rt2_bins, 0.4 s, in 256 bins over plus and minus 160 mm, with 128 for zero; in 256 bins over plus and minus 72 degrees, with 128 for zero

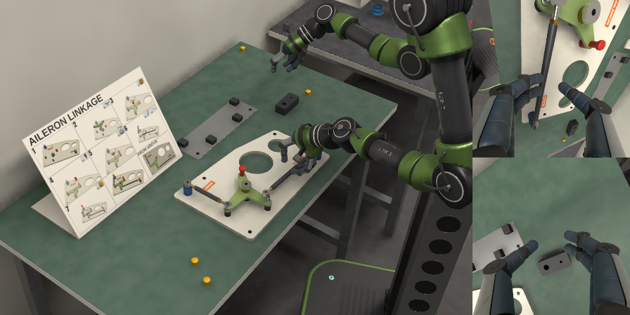R 439 -363 117, 38 -15 -91, -66 -73 -15, 40, tips 0 -29 145, 12 28 147, -12 28 146. L 328 75 97, 37 -16 -92, 87 -29 40, 24, tips 0 20 145, 12 -21 147, -12 -22 147. Base. Camera 196 1390 1270, 16 -73 -66, -97 -24 2

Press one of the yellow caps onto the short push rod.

0 128 128 128 128 128 128 173 128 128 128 128 128 128 128 128 128 161 189 138 130 129 149 173 128 129 128 128 128 128 128 129 128 128 128 128
